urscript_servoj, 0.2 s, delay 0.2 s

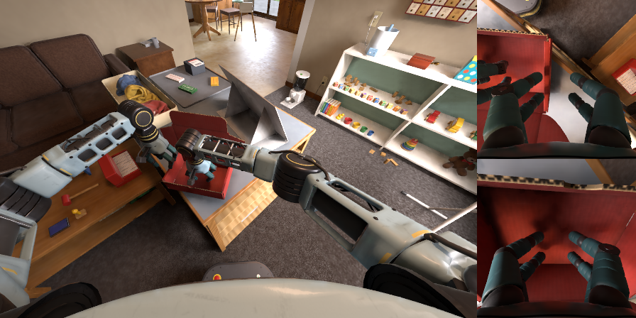R joints 65 -14 -82 52 56 -82 -13, 483 128 850, 12 2 -99, 19 98 4, 35, tips 19 -26 131, 19 26 131, -19 26 131, -19 -26 131. L joints 61 49 -64 91 72 -94 -64, 512 267 915, 0 0 -100, 19 98 0, 40, tips 18 28 131, 19 -28 131, -19 -28 131, -19 28 131. Torso joints 721. Base. Head -3 53. Camera 129 -2 1417, 60 -3 -80, -5 -100 0
servoj([1.1298, -0.2443, -1.4323, 0.9123, 0.9803, -1.4256, -0.2240]) # right
rq_move(174) # right
set_thumb([0.019, -0.026, 0.131]) # right
set_index([0.019, 0.026, 0.131]) # right
set_middle([-0.019, 0.026, 0.131]) # right
set_ring([-0.019, -0.026, 0.131]) # right
servoj([1.0689, 0.8551, -1.1194, 1.5850, 1.2480, -1.6340, -1.1173]) # left
rq_move(165) # left
set_thumb([0.018, 0.028, 0.131]) # left
set_index([0.019, -0.028, 0.131]) # left
set_middle([-0.019, -0.028, 0.131]) # left
set_ring([-0.019, 0.028, 0.131]) # left
set_torso([0.721])
set_base([0.000, 0.000, 0.0000])
set_head([-0.0506, 0.9188])

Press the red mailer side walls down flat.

servoj([1.1179, -0.2310, -1.4529, 0.9827, 0.9204, -1.4086, -0.0974]) # right
rq_move(175) # right
set_thumb([0.018, -0.026, 0.131]) # right
servoj([1.0769, 0.8477, -1.1223, 1.5522, 1.2446, -1.6224, -1.2022]) # left
rq_move(164) # left
set_ring([-0.019, 0.028, 0.132]) # left
set_base([0.000, 0.000, 0.0002])
